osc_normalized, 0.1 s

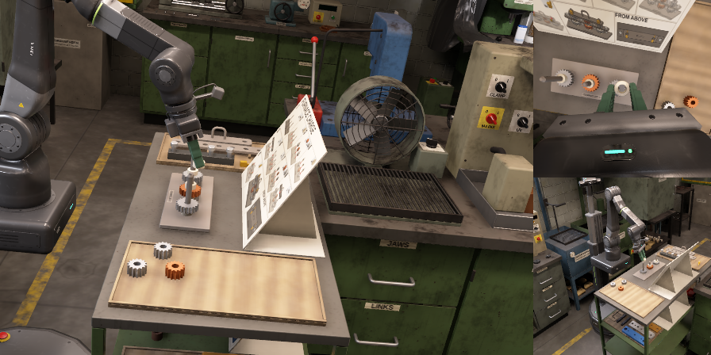R 499 -96 171, 34 8 -94, 26 -96 1, 27. Base. Camera 540 -1416 737, 9 91 -41, 99 -3 13

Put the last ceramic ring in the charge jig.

[-0.031, 0.027, -0.025, -0.002, 0.000, -0.023, 0.66, 0.000, 0.000, 0.000]
